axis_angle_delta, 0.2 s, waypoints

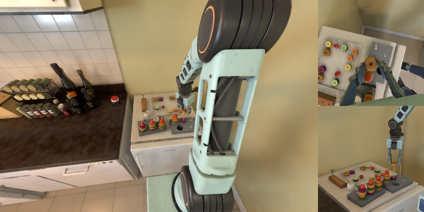R 475 -118 164, 14 -24 -96, -87 -50 -1, 44. Base. Camera 0 126 718, 69 -8 -72, -12 -99 0

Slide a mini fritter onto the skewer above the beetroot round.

position: 0.0 0.0 -1.4; gripper: 3.8
base: 0.0 0.0 0.0
